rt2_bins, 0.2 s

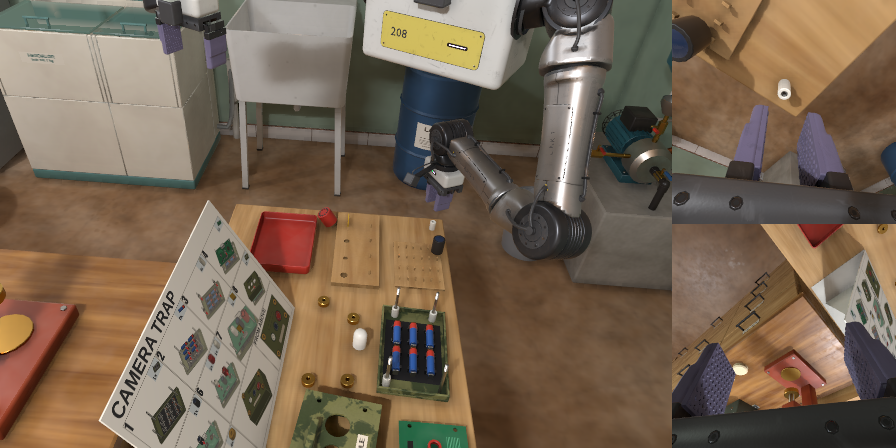R 409 -300 472, 0 0 -100, 0 100 0, 94. L 37 64 89, 0 0 -100, -56 -83 0, 28. Base. Camera 1013 372 803, -67 -40 -63, -55 84 4

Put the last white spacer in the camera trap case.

0 128 128 128 128 128 128 0 127 127 112 128 128 128 178 128 128 128
